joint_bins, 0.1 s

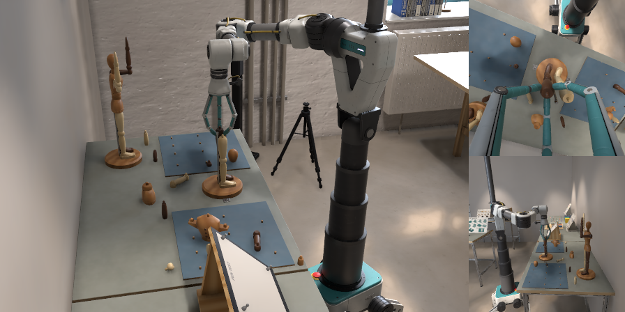R joints 72 65 -72 136 84 -96 9, 429 -246 217, 1 1 -100, 50 87 1, 26, tips 0 -19 199, 18 10 199, -16 10 199. Torso joints 492. Base. Camera 1297 1287 1050, -46 -76 -47, -85 52 0

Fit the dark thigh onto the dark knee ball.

128 128 128 128 128 128 128 15 128 128 128 128 128 128 128 128 128 128 128 128 128
